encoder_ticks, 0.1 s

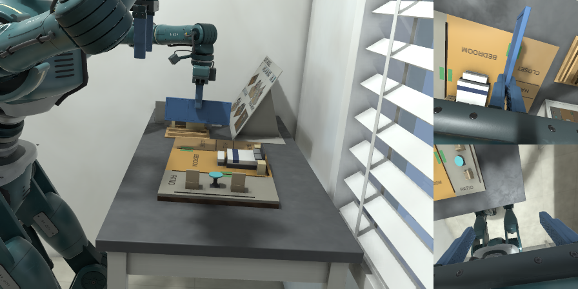R joints 110 41 -65 116 -57 115 -95, 316 -156 379, 0 0 -100, 0 -100 0, 110. L joints 86 59 -81 108 -89 97 48, 434 274 174, -2 0 -100, 1 100 0, 5. Torso joints 384. Base. Camera 426 -1091 487, 5 95 -31, 100 -3 7
3295,2518,1307,3365,1395,3361,972,110,3026,2717,1130,3274,1032,3156,2599,5,384,0,0,2048

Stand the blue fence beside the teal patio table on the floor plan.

3295,2518,1307,3365,1395,3360,971,110,3026,2625,1131,3258,1027,3160,2669,0,384,0,0,2048
